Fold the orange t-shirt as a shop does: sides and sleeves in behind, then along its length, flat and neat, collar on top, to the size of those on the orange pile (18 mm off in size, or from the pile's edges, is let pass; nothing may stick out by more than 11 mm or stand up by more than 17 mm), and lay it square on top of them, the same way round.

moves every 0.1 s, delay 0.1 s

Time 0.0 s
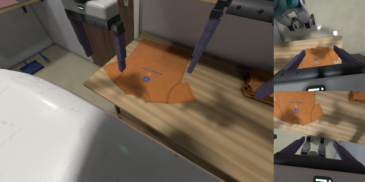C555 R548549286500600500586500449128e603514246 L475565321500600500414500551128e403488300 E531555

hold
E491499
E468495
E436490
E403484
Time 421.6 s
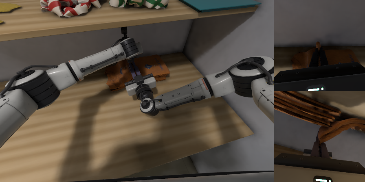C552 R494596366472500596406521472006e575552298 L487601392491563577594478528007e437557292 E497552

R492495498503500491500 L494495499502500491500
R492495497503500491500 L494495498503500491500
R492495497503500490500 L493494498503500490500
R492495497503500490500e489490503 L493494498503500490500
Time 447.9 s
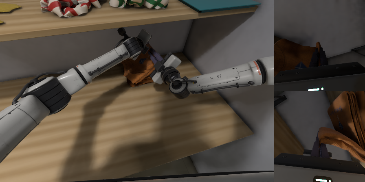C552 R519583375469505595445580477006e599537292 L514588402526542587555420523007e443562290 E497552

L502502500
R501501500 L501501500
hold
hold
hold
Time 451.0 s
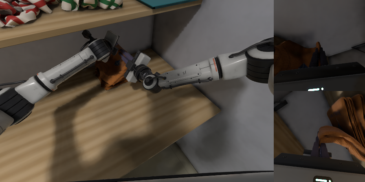C552 R481584375448505585449578464006e577541300 L470588400504544590550421536007e416566284 E497552

R497500500 L496500499
R499500500 L498500500500499501500
hold
hold
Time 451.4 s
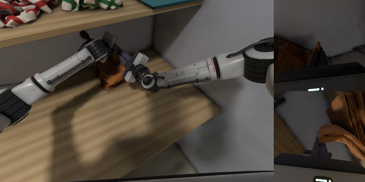C552 R479584375447505584450579464006e576541300 L468588399503544590550421536007e415566283 E497552

L500500500
R498500500 L497500499 B500500499
R496500500 L496500499 B500500496
R495500499500499500500 L495500499500499500500 B500500492
R495500499 L494500499 B500500488
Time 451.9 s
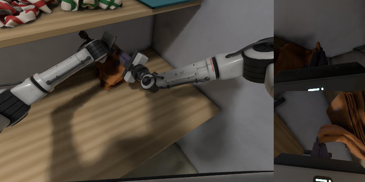C552 R478584375447505584450579464006e576541300 L467588399503544590550422536007e414566283 E497552

R493500499500499500500 L492500499500498500500 B500500486
R490500498500498500500 L489500498 B500500485
R500501501500500500500 L499501501500500500500
hold
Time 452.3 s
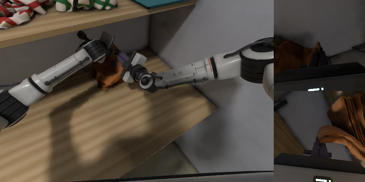C552 R476584374446505584450579463006e575541300 L465588399502543590550421537007e413566283 E497552

R500500500 L500500500
hold
L501500500
hold
R501500500
hold
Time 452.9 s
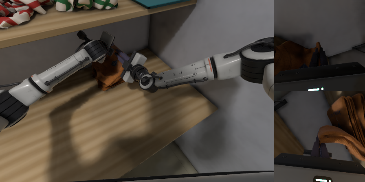C552 R476584374446505584450579463006e575541300 L465588399502543590550421537007e413566283 E497552

hold
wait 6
R497498499501500498500 L499498499501500498500
R495496497502500497500 L497496498502500497500
R494495496502500496500 L495495497502500496500
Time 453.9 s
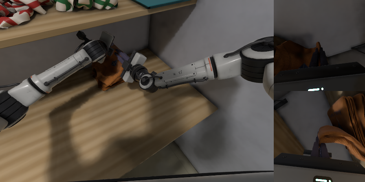C552 R476583374446505584452580464006e574541300 L465588398503542591548420536007e413567282 E497552

R494495496502500495500 L493494497502500496500
R492494495503499495500 L492493496503499495500
R491494495503499495500 L492493496504499495500
R491493495503500495500 L492493496504500495500
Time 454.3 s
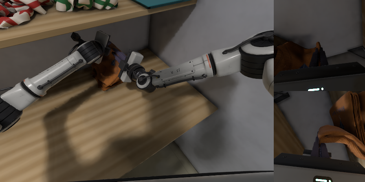C552 R473581372446506584458585467006e572538301 L462585397505538592542415533007e409568280 E497552

R491492495503500494500 L491492495503500494500
R490492494504499494500 L490492495503499494500
R489492494504499494500 L490491494504499494500
R489492494504500493500 L490491494504500493500
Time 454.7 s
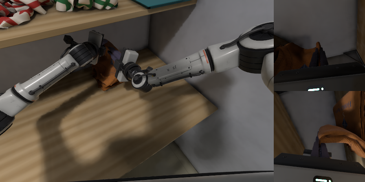C552 R469578370445506584466590472006e569534301 L458581395508533594534411528007e404570276 E497552

R488492493504500493500 L488491494504500493500
R488491493504500493500 L488490493505499493500
R487491492504500493500 L488489493505499493500
R487490492505499493500 L487489493505500493500
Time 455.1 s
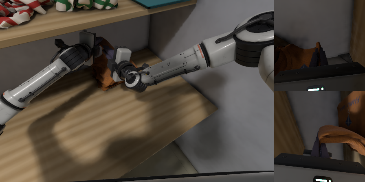C552 R464574367446506584475594477006e564530301 L453577391510526596525406523007e399572271 E497552

R486491491505499493500 L487489492505500493500
R486491491504500493500 L486490492504499493500
R486491491504500493500 L486489492504499493500
R486490491505499492500 L485489492505499492500
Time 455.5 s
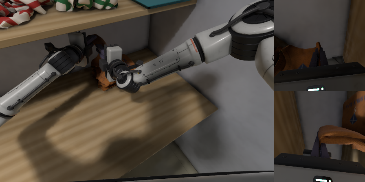C552 R458570363446506584486598484006e558525301 L447572388512518598514402517007e394574265 E497552

R485490491505499492500 L485489491506500492500
R484490491505499492500 L486489491506500492500
R485491490505500492500 L485490491505499492500
R485493491504500494500 L485492490504499493500
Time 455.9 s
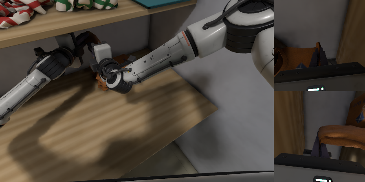C552 R451565359446506584498600491006e551520300 L441567384513509599502400509007e390577258 E497552

R484496490503500496500 L484495490503500496500
R485497490 L485497491502500498500
R486499489 L486498490
R486500489 L486499489
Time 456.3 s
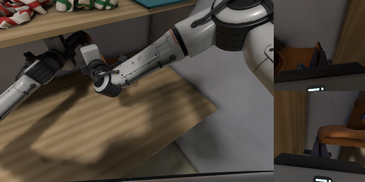C552 R445564354446506584503600495006e544518298 L434565379513505599497400505007e386578251 E497552

R486500489501499500500 L486500490
R488500490 L488499490501500500500
R489500490 L488499490
R489500489 L489499490501500500500
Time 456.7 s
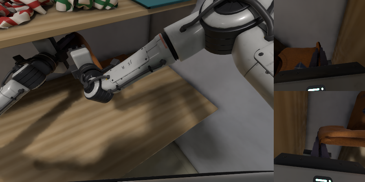C552 R439564349446505584503600496006e539519297 L428565375513504599497400505007e382576245 E497552

R490500490 L490500491
R494500494501500501500 L494500495
hold
hold
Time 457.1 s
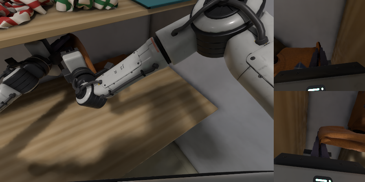C552 R435564346445504584502600496006e535520296 L425565372513503599497400504007e379574241 E497552

hold
hold
hold
hold
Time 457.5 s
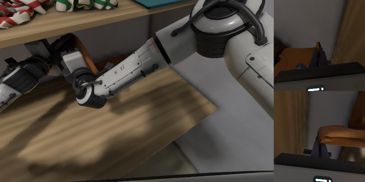C552 R436564346445504584502600497006e535520296 L425565372513504599497400504007e379574241 E497552

hold
B494500500
B484500500
B473500500
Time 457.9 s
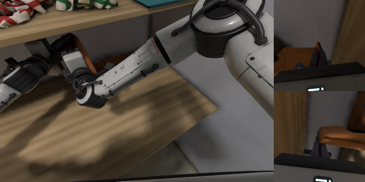C552 R436564346445504584502600496006e535520296 L425565371513504599497400504007e379574241 E497552

B462500500
B453500500
R500499499 B446500500
B440500500
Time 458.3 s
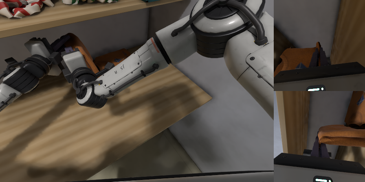C552 R436564346445504584502600496006e535520298 L425565372513504599497400504007e379574243 E497552

B436500500
B435500500
B435500500
B437500499
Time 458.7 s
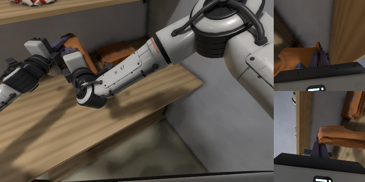C552 R436564346445504584502600497006e535520299 L425565372513503599497400504007e379574244 E497552

B441500499
B447500500
B455500500
B464500500
